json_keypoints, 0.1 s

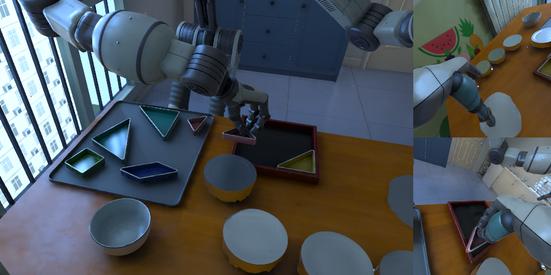R 417 326 104, -9 8 -99, -75 65 12, 0, tips 21 49 153, 30 66 154, 6 67 154. L 420 765 229, 0 0 -100, -98 18 0, 119, tips 21 13 152, 30 -130 154, 6 -130 154. Camera 1086 469 596, -74 -29 -62, -38 93 2
{"right": {"points": [428.0, 317.0, 223.6, 424.4, 319.8, 103.2, 409.3, 332.7, 105.7], "thumb": [21.3, 48.8, 152.5], "index": [29.6, 66.3, 153.9], "middle": [6.3, 67.4, 154.1]}, "left": {"points": [420.2, 764.2, 348.9, 351.6, 776.8, 229.1, 488.4, 752.3, 228.8], "thumb": [21.4, 13.5, 151.9], "index": [29.9, -129.6, 153.6], "middle": [5.8, -130.1, 154.5]}}

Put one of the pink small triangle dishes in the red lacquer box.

{"right": {"points": [433.3, 344.0, 213.9, 430.4, 345.9, 93.5, 414.7, 358.0, 95.7], "thumb": [22.5, 64.7, 146.6], "index": [29.3, 55.7, 149.9], "middle": [6.0, 61.6, 151.2]}, "left": {"points": [420.1, 763.9, 349.3, 351.7, 776.4, 229.3, 488.5, 751.9, 229.2]}}
